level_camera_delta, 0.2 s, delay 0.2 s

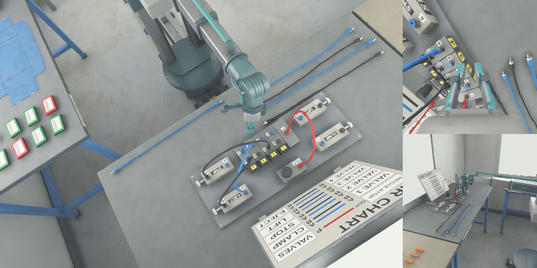R -4 978 351, -9 98 -19, -3 19 98, 21. Base. Camera 1066, -18 93 32, 98 19 0

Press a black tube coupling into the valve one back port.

R570506547504473532500 B500500500
